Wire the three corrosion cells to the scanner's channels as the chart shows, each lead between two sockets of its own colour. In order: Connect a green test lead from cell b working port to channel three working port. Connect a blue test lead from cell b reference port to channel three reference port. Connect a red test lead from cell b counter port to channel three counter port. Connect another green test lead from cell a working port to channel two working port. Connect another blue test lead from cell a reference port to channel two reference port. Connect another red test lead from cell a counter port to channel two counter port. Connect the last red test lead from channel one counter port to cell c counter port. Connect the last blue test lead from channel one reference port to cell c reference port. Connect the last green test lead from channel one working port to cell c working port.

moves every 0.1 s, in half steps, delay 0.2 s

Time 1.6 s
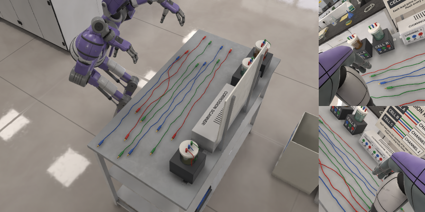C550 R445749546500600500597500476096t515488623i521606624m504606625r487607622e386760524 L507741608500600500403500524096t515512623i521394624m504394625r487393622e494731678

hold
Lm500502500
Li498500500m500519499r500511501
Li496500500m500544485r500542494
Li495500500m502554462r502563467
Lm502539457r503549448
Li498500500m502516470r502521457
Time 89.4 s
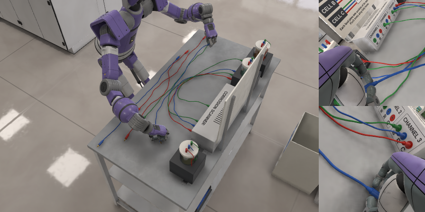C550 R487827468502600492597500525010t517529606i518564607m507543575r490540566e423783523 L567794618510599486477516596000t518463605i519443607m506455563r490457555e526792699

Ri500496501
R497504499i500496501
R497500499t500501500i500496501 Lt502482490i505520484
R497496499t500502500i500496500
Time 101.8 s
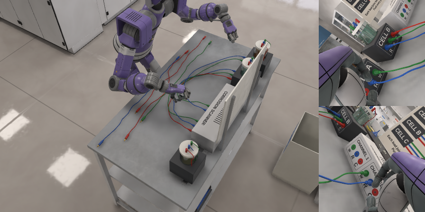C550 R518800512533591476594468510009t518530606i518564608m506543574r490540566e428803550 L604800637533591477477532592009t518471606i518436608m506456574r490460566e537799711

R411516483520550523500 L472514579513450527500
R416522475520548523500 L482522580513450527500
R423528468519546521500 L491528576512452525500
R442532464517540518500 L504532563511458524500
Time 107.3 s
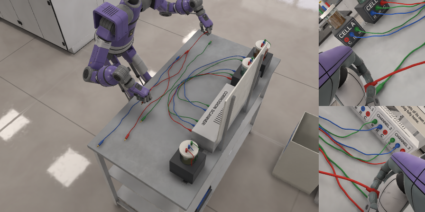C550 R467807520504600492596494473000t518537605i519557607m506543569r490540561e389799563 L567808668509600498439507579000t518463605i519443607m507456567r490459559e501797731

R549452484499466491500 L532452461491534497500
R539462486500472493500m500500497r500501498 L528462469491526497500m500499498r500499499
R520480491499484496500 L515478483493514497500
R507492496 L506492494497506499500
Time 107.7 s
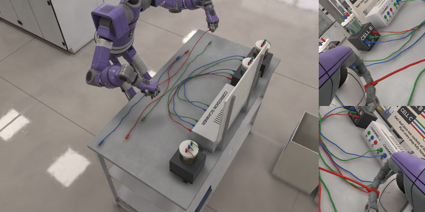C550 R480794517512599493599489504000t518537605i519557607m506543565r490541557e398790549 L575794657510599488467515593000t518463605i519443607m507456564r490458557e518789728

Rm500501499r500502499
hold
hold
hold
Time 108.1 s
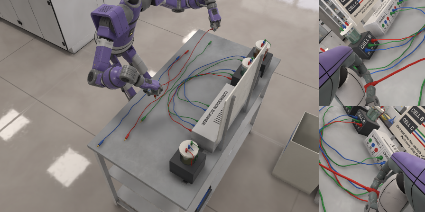C550 R482791515514599493599487511000t518537605i519557608m506544563r490542556e401787546 L577791655510598485473517595000t518463605i519443607m507455563r490457556e521787726

R501502502 L500502500
L501502497
hold
hold
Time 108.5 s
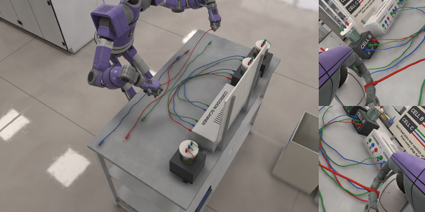C550 R483792516514599493599487510000t518537605i519557608m506544563r490543555e401788546 L577792655510598485473518595000t518463605i519443607m507455563r490457556e521788726

hold
B501500500
B508503500
B522507500
R507502500 Lt503482490i505520485r500499500 B536511499
R511504498 B548514499
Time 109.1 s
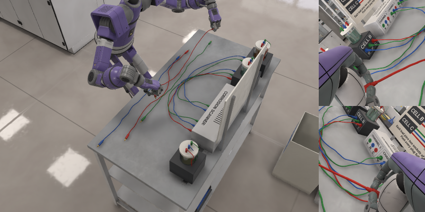C550 R483791515514599493599486510000t518537605i519557608m506544563r490543555e402788546 L577791654510598484473518595000t518463605i519443607m507455563r490457556e522788725

B554517499
B555517499
B549515499
B540513500
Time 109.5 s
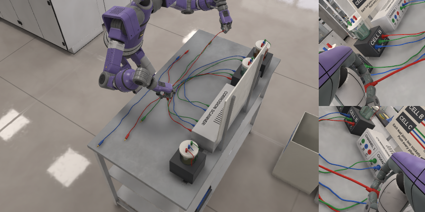C550 R502792509514599493599487510000t518537605i519557608m506544563r490543555e421788540 L597792648510598485473518595000t518463605i519443607m507455563r490457556e541788719

B529509500
B513504500
hold
L492496503
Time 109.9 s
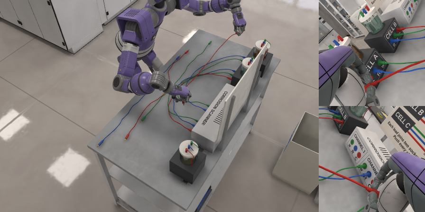C550 R521792504514599494599487510000t518537605i519557608m506544563r490543555e439788535 L615792642510598485473517595000t518463605i519443607m507455563r490456556e559788714

hold
hold
hold
hold
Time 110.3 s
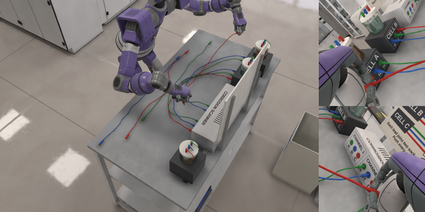C550 R520792504514599493599487510000t518537605i519557608m506544563r490543555e439788534 L614791643510598484474518595000t518463605i519443607m507455563r490456556e559788714

hold
R513516501499482496500 L503516486496518498500
R528534502498464494500 L509534470492536496500
R540548502497454492500 L513546462488546493500t503482491i505520484
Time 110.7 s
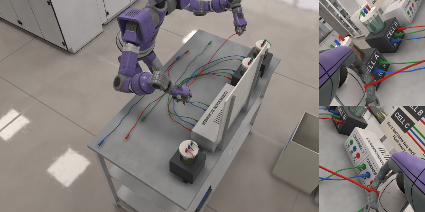C550 R520792504514599493599487510000t518537605i519557608m506544563r490543555e439788534 L615792642510598484473518595000t518463605i519443607m507455563r490456556e559788714

R542550501498450489500 L512548460488550493500
R540550502498448489500 L512550460488550493500
R539548500498448489500 L515550461488550493500
R539548497497450492500 L517550462488550493500
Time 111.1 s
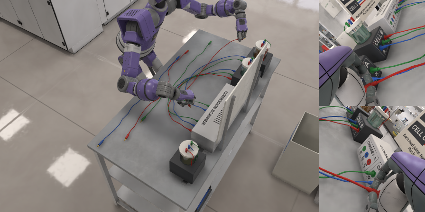C550 R528801504521598498590482540000t518537605i519557608m506544563r490543555e446789534 L617800635507597475504525597000t518463605i519443607m507455563r490456556e562790707

R538548496497452492500 L517548464488548493500
R533542495497456492500 L516542470488542493500
R523532494497468492500 L514532478491532494500
R512516497498482497500 L509518489497518495500
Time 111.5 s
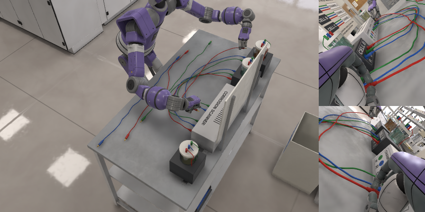C550 R537811504527596505567477570000t518537605i519557608m506544563r490543555e459787531 L620811626500594465540532586000t518463605i519443607m507455563r490456556e570789694

R504506499499494498500
L501500502502500499500
hold
L500500500
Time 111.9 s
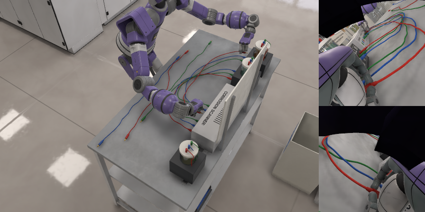C550 R540815504529595509555476580000t518537605i519557608m506544563r490543555e467785530 L622815623497592461553534577000t518463605i519443607m507455563r490456556e573787687

hold
hold
R497498499 L498498501
R497498499 L498498501
R497498499
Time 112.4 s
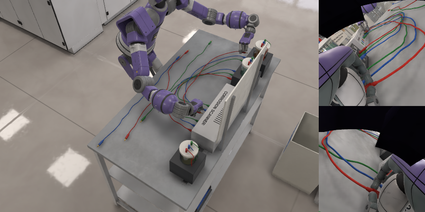C550 R540815504530595509555476580000t518537605i519557608m506544563r490543555e467785530 L622815623497592462553534578000t518463605i519443607m507455563r490456556e573787687

hold
Li505520483
Rt502519488i505480485m500501500
R503504498500498500500 L503504501497504502500
R508512494499494498500 L508512497493510505500
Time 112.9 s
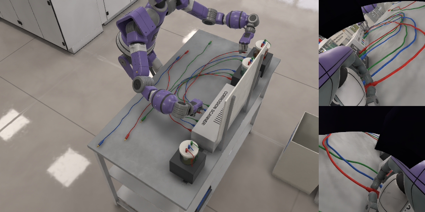C550 R539815504530595509555476580000t518537605i519557608m506544563r490543555e466785530 L621815623497592462553534578000t518463605i519443607m507455563r490456556e573787687

R513518494498492497500 L513516494492514506500
R511518495 L512516492493514505500
R510510493497496499500 L510510493494508502500
R510504493 L510504493
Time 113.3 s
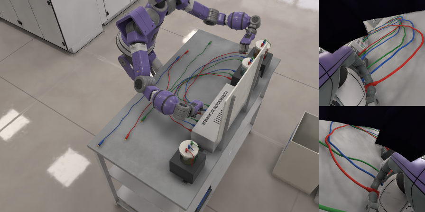C550 R541817503531595509552475582000t517537605i519557608m506545563r490543555e469784530 L623817623492591458557539573000t518463605i519443607m507455563r490456556e576785683

R510500493 L510500493
R510500493t503521487 L510500493502500499500t502483492
R508500494 L508500494
R507500495 L507500495
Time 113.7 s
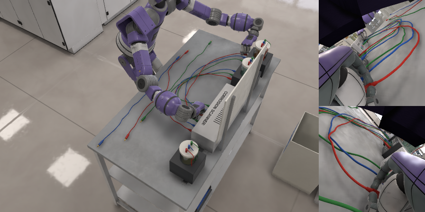C550 R543819501531595509550476583000t517537605i519557608m506545563r490543555e472782529 L625818621490589456559541569000t518463605i519443607m507455563r490456556e579782678

R505500497 L505500497
R505498497498502497500 L505498497499498498500
R505496497495504493500 L505498497497492495500
R505492497495508489500 L506494498493486490500
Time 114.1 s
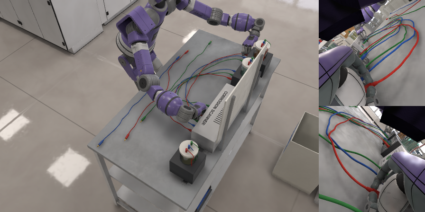C550 R544818500531595509550476583000t518538605i518557608m506545563r490543555e474781529 L626818620490589456559541570000t518463605i519443607m507455563r490456556e580780676

R505490497494512487500 L506492498490484490500
R507488495491512487500 L506490498490484490500i505521482
R508488494491512487500 L508490497490484490500
R507488493494512487500 L508490497492484488500
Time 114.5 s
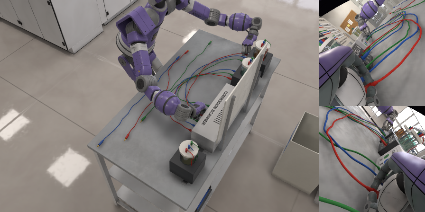C550 R545818500536593503553476581000t518537605i518557608m506545563r490543555e470784530 L627817620498588453556540573000t518463605i519443607m507455563r490456556e576785681

R505490494495508489500 L508492497493486490500
R504492495497504495500
hold
R502494496
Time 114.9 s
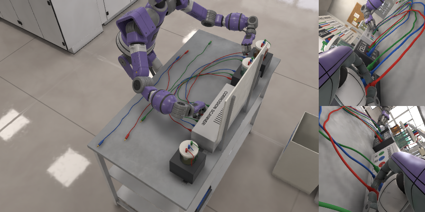C550 R546816499543590496557476579000t518537606i518557608m506545563r490543555e465788532 L628816619509585449551540576000t518464606i519443607m507455563r490456556e572790686

hold
R502494496494502492500 L503496501494496495500
R499494496489502483500 L503496501487490485500
R499492496484504477500 L503494501484486477500
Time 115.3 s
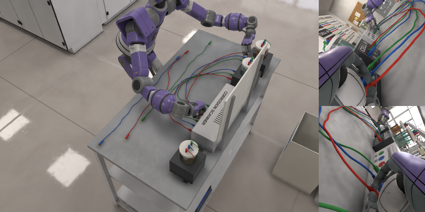C550 R546816499543590496557476579000t518537606i518557608m506545563r490543555e465788532 L628816619510585448551540576000t518464606i519443607m507455563r490456556e571790686

R501494494483506475500 L503494501484486477500
R502494496484506477500 L504496499485488479500
R504494495485506479500 L506498501486488480500t503481490
R505496494492506484500 L507498500490492485500
